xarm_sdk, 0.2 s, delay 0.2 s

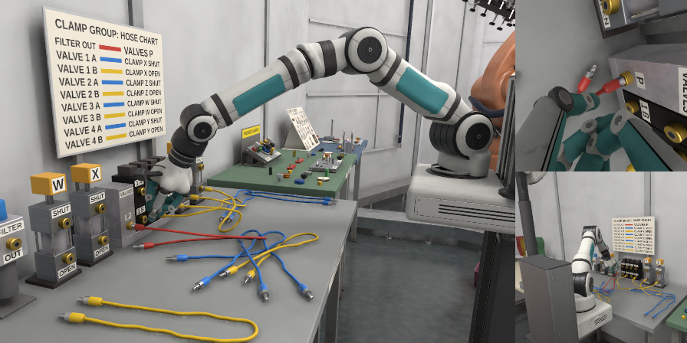R 719 421 91, 48 7 -88, 40 -90 15, 23, tips 0 -16 146, -20 7 93, 16 21 146, -9 13 146, 12 4 124. Base. Camera 123 1132 393, 40 -89 -22, -91 -42 1
arm.set_servo_cartesian([718.8, 420.9, 90.6, 170.3, -27.4, 28.6])
arm.set_gripper_position(124)
arm.move_thumb(0.0, -16.2, 146.4)
arm.move_index(-19.9, 6.8, 93.1)
arm.move_middle(15.7, 21.3, 146.4)
arm.move_ring(-9.5, 12.7, 146.5)
arm.move_little(12.4, 3.8, 124.3)
base.move(0.0, 0.0, 0.0)

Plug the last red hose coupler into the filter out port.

arm.set_servo_cartesian([699.6, 406.8, 105.0, 170.2, -27.1, 36.1])
arm.set_gripper_position(122)
arm.move_thumb(0.0, -16.0, 146.3)
arm.move_index(-20.0, 6.7, 93.9)
arm.move_middle(15.8, 21.3, 146.4)
arm.move_ring(-9.5, 12.9, 146.4)
arm.move_little(12.7, 3.6, 124.0)
base.move(-0.2, 0.0, 0.0)
